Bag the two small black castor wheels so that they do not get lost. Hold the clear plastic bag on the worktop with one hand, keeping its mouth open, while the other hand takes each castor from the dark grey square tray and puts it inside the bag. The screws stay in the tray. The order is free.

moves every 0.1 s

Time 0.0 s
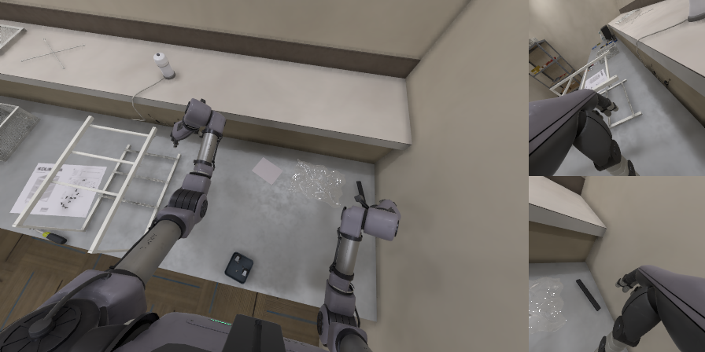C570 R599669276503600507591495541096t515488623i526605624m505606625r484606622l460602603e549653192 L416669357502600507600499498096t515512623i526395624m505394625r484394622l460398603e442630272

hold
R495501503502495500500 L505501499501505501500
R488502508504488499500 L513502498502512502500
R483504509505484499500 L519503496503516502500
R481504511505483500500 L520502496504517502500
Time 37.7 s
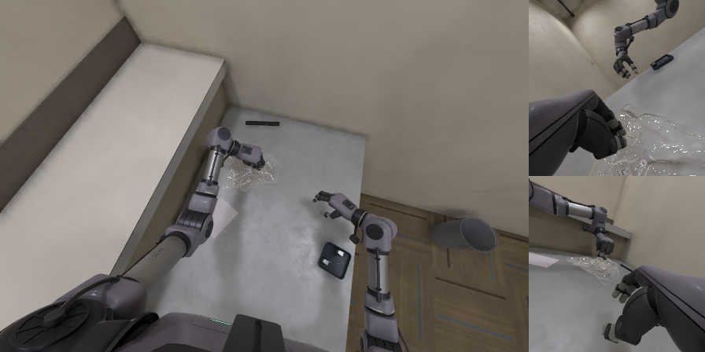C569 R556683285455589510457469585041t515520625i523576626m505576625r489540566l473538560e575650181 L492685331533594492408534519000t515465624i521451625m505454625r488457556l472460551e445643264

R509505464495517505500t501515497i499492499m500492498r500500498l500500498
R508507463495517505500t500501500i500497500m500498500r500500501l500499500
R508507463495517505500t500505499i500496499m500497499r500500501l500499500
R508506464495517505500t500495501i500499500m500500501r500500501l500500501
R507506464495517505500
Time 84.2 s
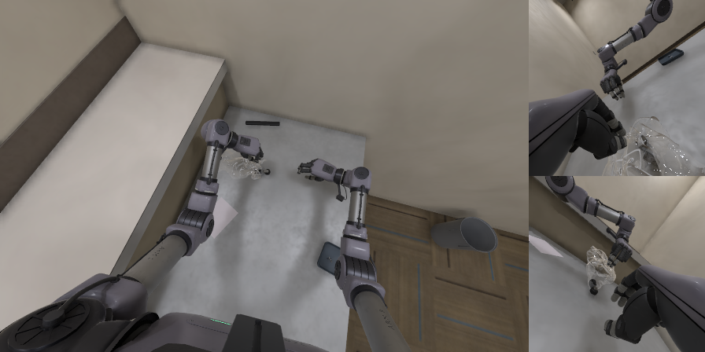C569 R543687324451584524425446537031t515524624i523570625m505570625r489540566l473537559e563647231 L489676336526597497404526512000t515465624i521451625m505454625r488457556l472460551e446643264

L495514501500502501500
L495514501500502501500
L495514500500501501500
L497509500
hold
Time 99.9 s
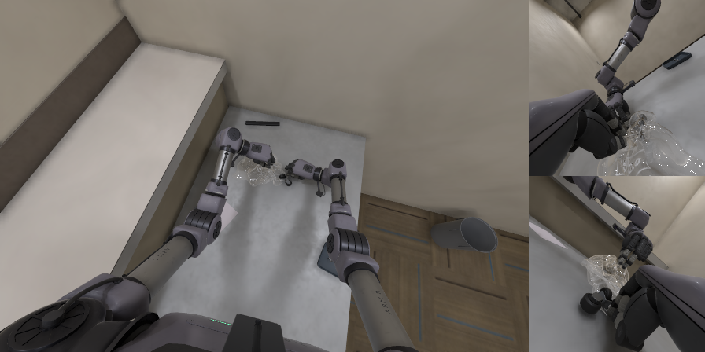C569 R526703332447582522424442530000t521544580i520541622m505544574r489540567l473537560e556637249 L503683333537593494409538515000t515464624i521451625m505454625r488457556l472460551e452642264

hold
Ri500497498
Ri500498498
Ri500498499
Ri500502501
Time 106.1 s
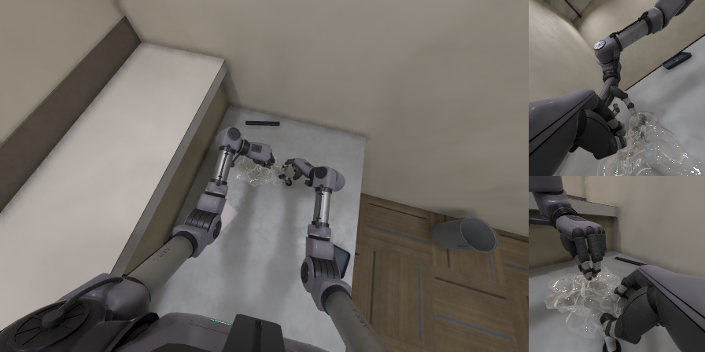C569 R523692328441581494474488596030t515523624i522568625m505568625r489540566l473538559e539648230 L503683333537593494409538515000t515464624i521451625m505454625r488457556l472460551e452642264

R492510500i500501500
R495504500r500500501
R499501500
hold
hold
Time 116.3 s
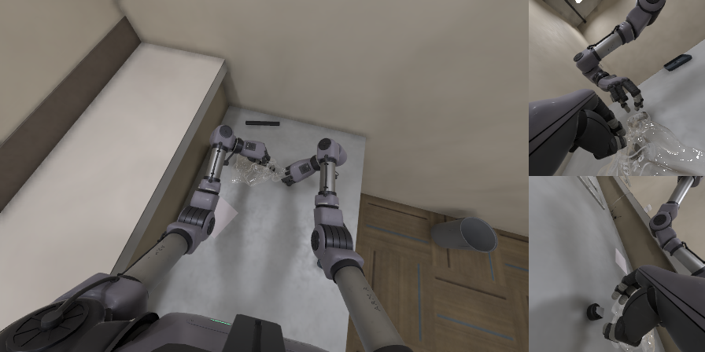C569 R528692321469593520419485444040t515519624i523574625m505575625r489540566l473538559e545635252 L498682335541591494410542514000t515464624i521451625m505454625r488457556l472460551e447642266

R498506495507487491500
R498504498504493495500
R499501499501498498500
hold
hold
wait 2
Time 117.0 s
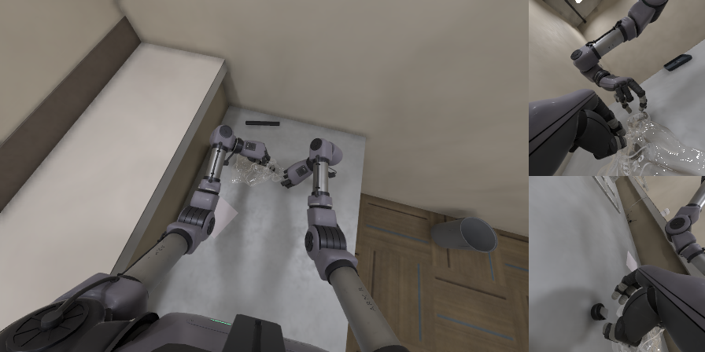C569 R528693320473594522424494436040t515519624i523574625m505575625r489540566l473538559e541635252 L498682335541591494410542514000t515464624i521451625m505454625r488457556l472460551e447642266

R501507499500497499500t500502500i500499500m500499500
R501515498500494499500t500503500
R500516498500495499500t501509499i500497500m500496499r500501499l500500499
R500515499t500501500i500500501m500499500r500501500l500500501
R500511500500499500500t500498500i500499500r500500501l500500501
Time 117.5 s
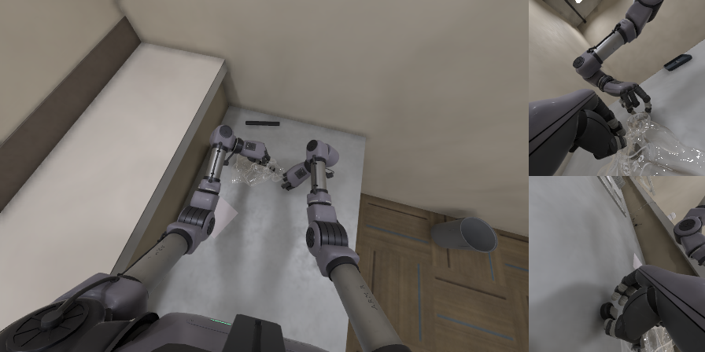C569 R528699319473594521428494431033t516525624i523572625m505572625r489540565l473538559e541633255 L498682335541591494410542514000t515464624i521451625m505454625r488457556l472460551e447642266

R500507500
R500503500
Rl500500499
Ri500501500
hold
Rt500501500i500499500m500499500
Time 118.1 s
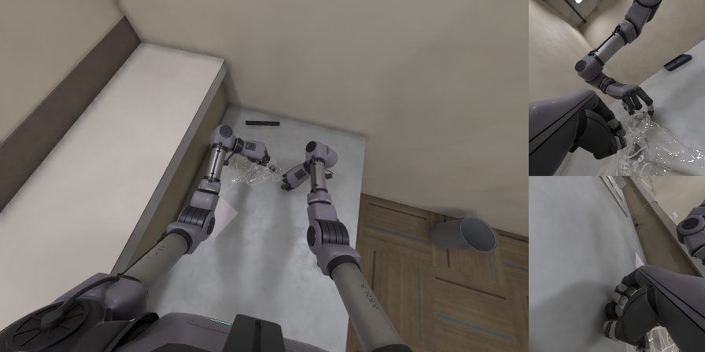C569 R528701319473594520428494431037t515521624i523573625m505573625r489540566l473538559e542632255 L499682335541591494410542514000t515464624i521451625m505454625r488457556l472460551e447642266

Rt500504500i500496500m500496500
hold
Rt500504500i500496500m500496500
Rt500503500i500496500m500496500
Rt500503500i500496500m500496500
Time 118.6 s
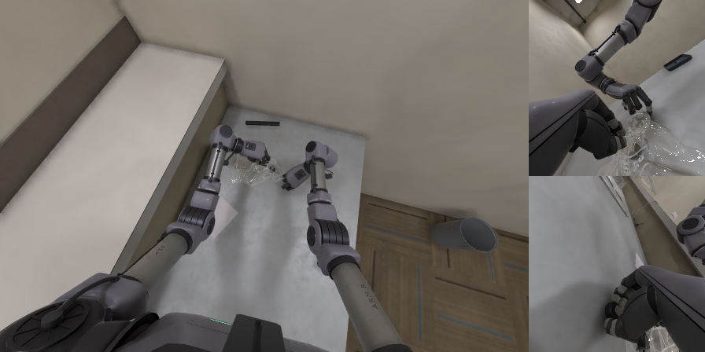C569 R528701319473594520428494431027t515526624i522568625m505567625r489540566l473538559e542632255 L498682335541591494410542514000t515464624i521451625m505454625r488457556l472460551e447642266

Rt500500501i500501500m500496500
Rt500498500i500501500m500496500
Rt500501500i500499500m500501500
Rt500508498i500496499m500499499r500500499
Rt501512498i500494499m500497499r500500497l500500497
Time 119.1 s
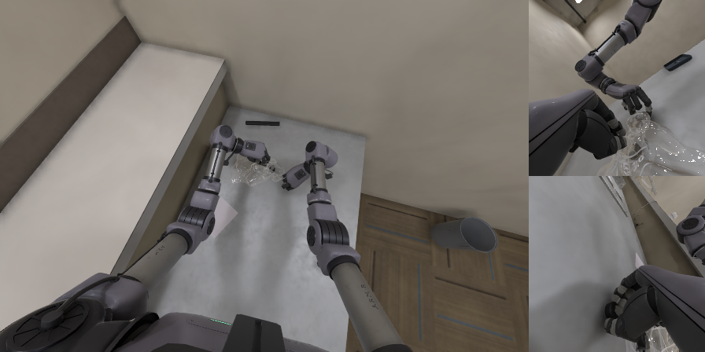C569 R528701319473594520428494431024t515527624i522567625m505565625r489540566l473538559e542632255 L498682335541591494410542514000t515464624i521451625m505454625r488457556l472460551e447642266

Rt501508498i500496499
Rt501508498i500495499m500496499r500500497
Rt501510498i499493499m500495498r500500497l500500498
Rr500500497l500500498
Ri499493498r500500497l500500498
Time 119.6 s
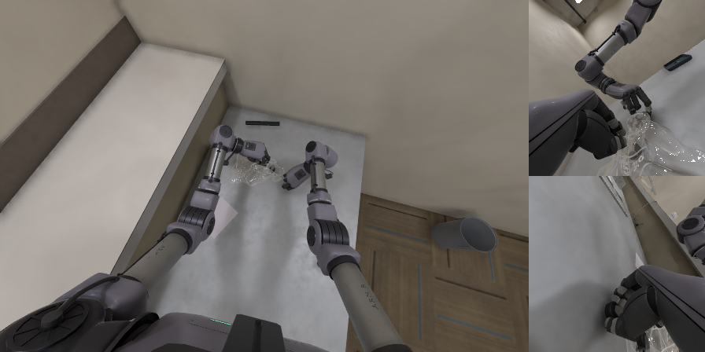C569 R528701319473594520428494431023t515527624i522566626m505564625r489540561l473538555e542632255 L498682335541591494410542514000t515464624i521451625m505454625r488457556l472460551e447642266

R500499501t501511497r500501497l500501498
R500496500l500501498
R501491500r500501498l500501498
R501490502499504502500
R502491506497510506500t501512497m500495498r500501498l500501499
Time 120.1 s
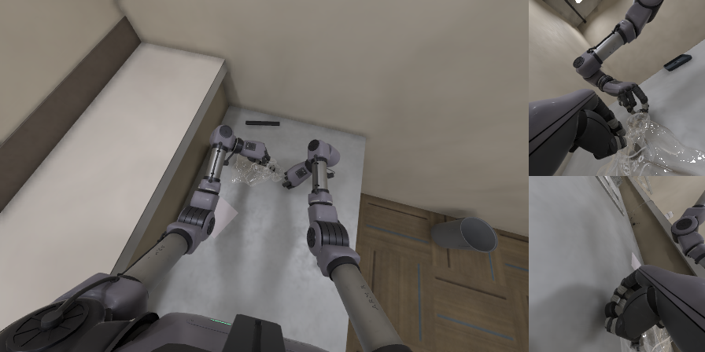C569 R528698320471594521425492434023t515527624i522566625m505564625r488541557l473539552e542633254 L498682335541591494410542514000t515464624i521451625m505454625r488457556l472460551e447642266

R503492508495514509500l500501499
R502492508494515510500t501513497i499493498r500501499
R501492508495515510500t501515496i499492498m500494498r500501499l500501499
R500493508495515510500t502516496i499491498
R500495507495515510500
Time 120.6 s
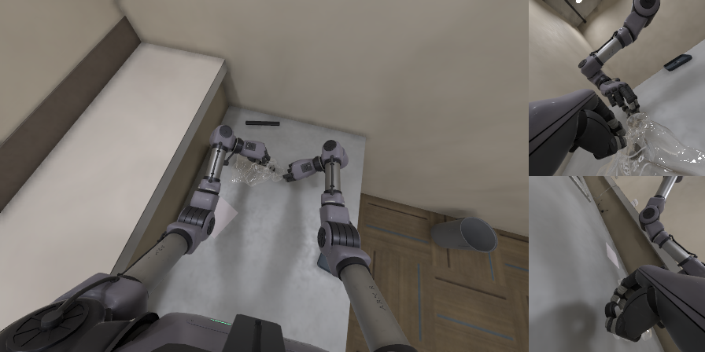C569 R528694324462590520414473457022t515528624i522566625m505564625r488543556l472540551e549634254 L498682335541591494410542514000t515464624i521451625m505454625r488457556l472460551e447642266

R500496507495515510500m500493497
R498496507495515510500i499491497
R497496507496515509500
R497497507495516509500
R496498506495515510500
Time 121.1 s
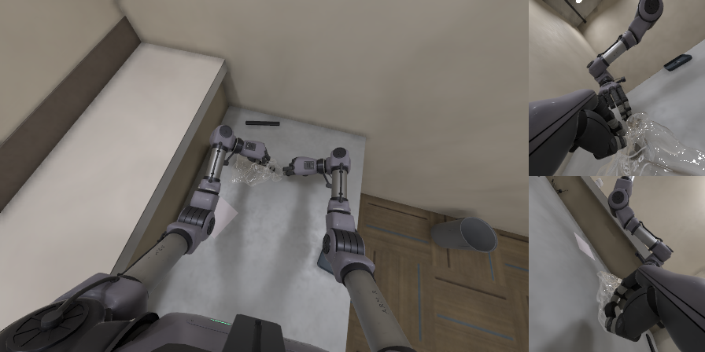C569 R527691328453585524412455487022t515528624i522566625m505563625r488543555l472540551e554637249 L498682335541591494410542514000t515464624i521451625m505454625r488457556l472460551e447642266

R496499506496515510500
R495499507495515510500
R493499506495515510500
R492500506495516510500
R491500505495516510500
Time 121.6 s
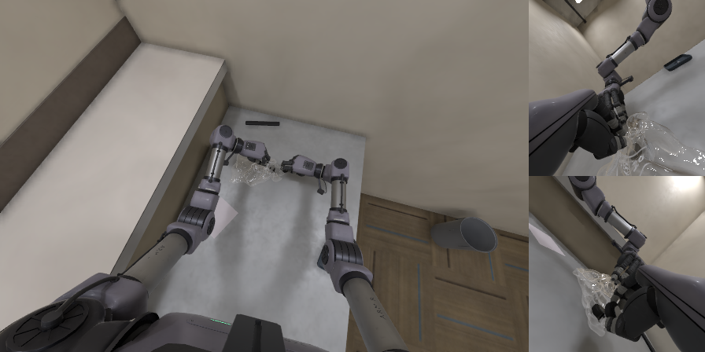C569 R523691332445577532424438519022t515528624i522566625m505563624r488543555l472540551e553642242 L498682335541591494410542514000t515464624i521451625m505454625r488457556l472460551e447642266

R491500504496515509500
R493500503497511507500
hold
hold
hold
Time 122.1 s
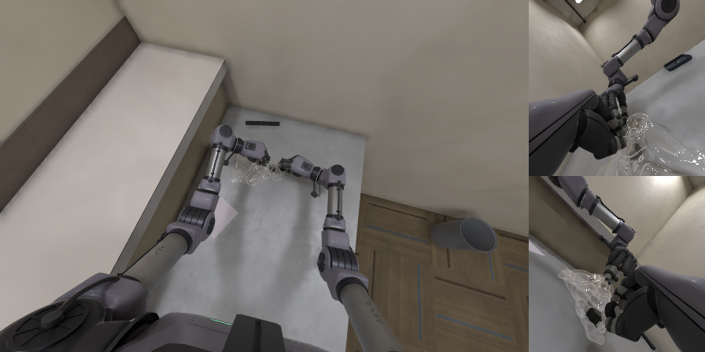C569 R521690334443574536432433531022t515528624i522566625m505563624r488543555l472540551e551646237 L499682335541591494410542514000t515464624i521451625m505454625r488457556l472460551e447642266

hold
hold
R498501500
R489501503500500501500 L498499501
R479502506500499501500 L496499501500500499500
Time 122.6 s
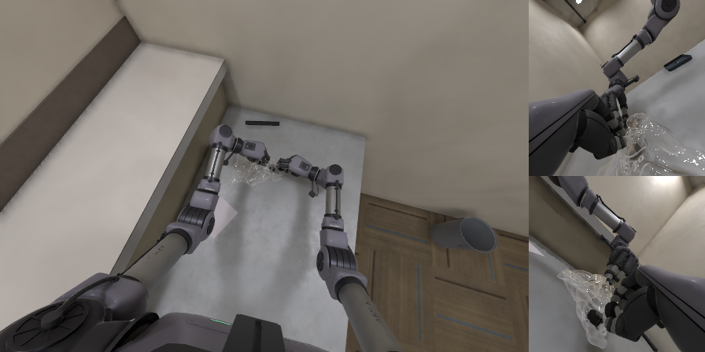C569 R518691334442573536433432531022t515528624i522566625m505563624r488543555l472540551e550645238 L498682335542591494410542514000t515464624i521451625m505454625r488457556l472460551e446641266

R474502507500499501500 L493499503
R474502507 L491499504500501499500
R478503505 L492498503
R484503504 L494498502500500499500
R489503502t501517495i499491498m500493498 L497499501
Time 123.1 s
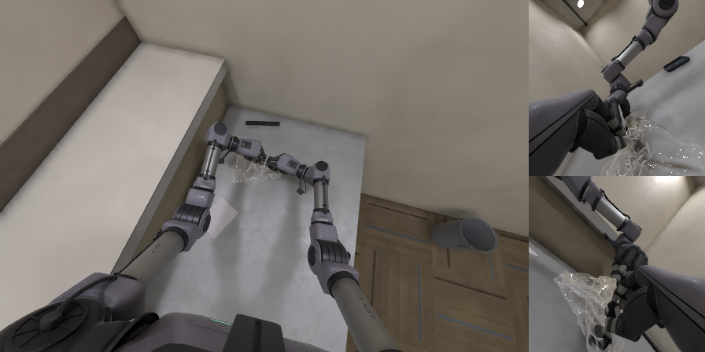C569 R506692337442573535433432530022t515528624i522566625m505563624r488543555l472540551e543643242 L495681337543590494411544514000t515464624i521451625m505454625r488457556l472460551e443641267

R494502502
R497501501
hold
hold
hold
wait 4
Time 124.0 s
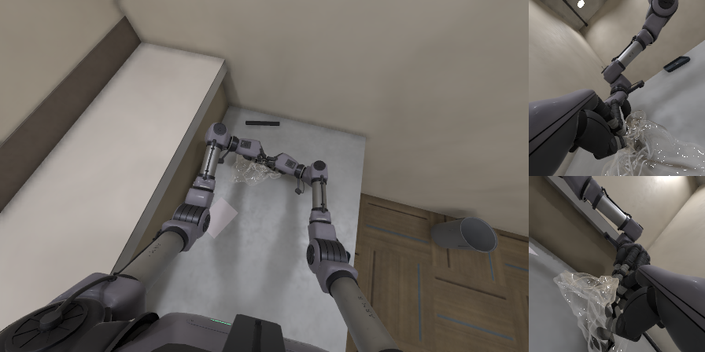C569 R505693338442573535433432530022t515528624i522566625m505564625r488543555l472540551e543642243 L494681337543590494411544514000t515464624i521451625m505454625r488457556l472460551e443641268

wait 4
Rt502518495i499490497m500492497
R501499500501500500500t502513497i499493498m500495498r500499502l500499502
R501498499t501503499i500500499m500502499r500498506l500499504
R501498499t500496500i500505500m500507500l501498508
R501497500t500494500i500505500m500508500r500499506l501498506
R502497500t500494500i500504500m500506501r500499505l500499504
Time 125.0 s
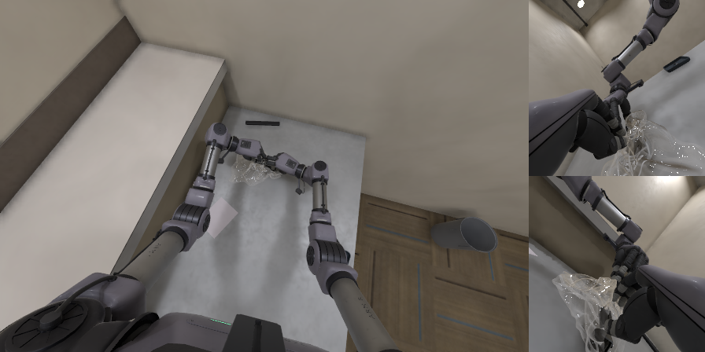C569 R505692337442573536433432530032t515523624i523571625m505571625r489541563l473538558e543643242 L494681337543590494411544514000t515464624i521451625m505454625r488457556l472460551e443641268

R503495499t500497500i500502500m500502500r500499504
R505494498l500500501
R512495497r500500501
R519496496
R528498493
